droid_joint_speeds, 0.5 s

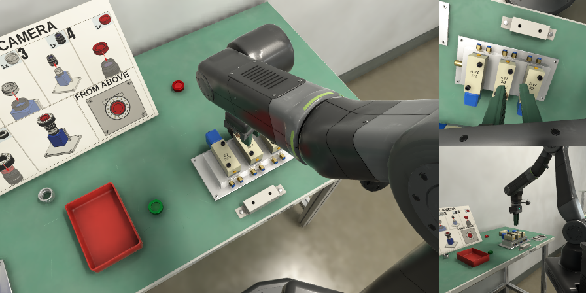R joints -48 24 95 0 61 165, 389 267 974, 0 0 -100, -89 46 0, 18. Torso joints 421. Base. Camera 25 233 1594, 46 12 -88, 25 -97 -1

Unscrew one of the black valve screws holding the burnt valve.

[0.02, 0.14, 0.15, 0.00, -0.30, 0.02, 0.84, 0.000, 0.000, 0.000, 0.000]
